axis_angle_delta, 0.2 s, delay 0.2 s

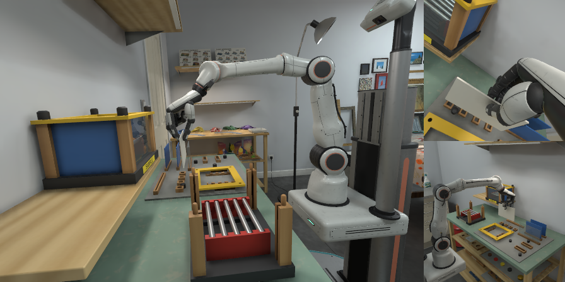R 663 -52 211, 2 0 -100, 100 1 2, 0, tips 21 56 176, 33 76 178, 8 76 178, -14 61 80, -31 59 72. Base. Camera 599 813 342, -7 -98 -18, -100 8 -5

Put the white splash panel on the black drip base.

position: -3.4 4.0 5.4; rotation: -0.07 -0.08 0.99 0.8; thumb: 0.1 1.7 -0.6; index: -0.2 -0.9 -0.3; middle: 0.0 -0.9 -0.4; ring: -0.1 0.0 0.0; little: 0.1 0.0 0.0
base: 0.0 0.0 0.0
